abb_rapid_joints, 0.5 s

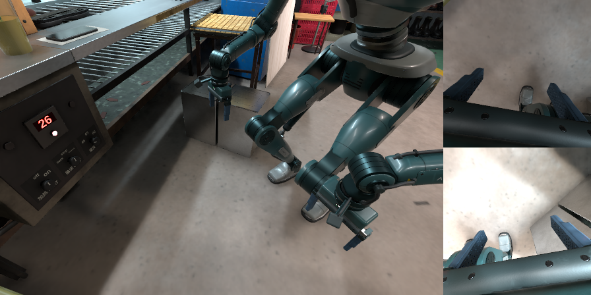R joints -11 35 -18 105 28 -82 23, 294 -295 453, 0 0 -100, 0 -100 0, 110. L joints 0 44 -39 101 34 -73 37, 295 274 434, 0 0 -100, 0 -100 0, 110. Torso joints 201. Camera 671 345 935, -38 -62 -68, -86 51 3
T_ROB_R: MoveAbsJ [-11.3,34.7,-17.5,104.8,28.4,-82.1,22.8], vmax, fine, tool0;
T_ROB_R: g_MoveTo 110.0;
T_ROB_L: MoveAbsJ [-0.5,44.1,-38.9,101.4,34.1,-73.0,37.3], vmax, fine, tool0;
T_ROB_L: g_MoveTo 110.0;
Set_torso [201.5];

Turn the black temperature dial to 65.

T_ROB_R: MoveAbsJ [-11.8,37.6,-14.3,114.4,31.8,-90.3,25.4], vmax, fine, tool0;
T_ROB_L: MoveAbsJ [-0.3,44.3,-39.0,101.7,34.3,-73.2,37.5], vmax, fine, tool0;
Set_torso [149.4];
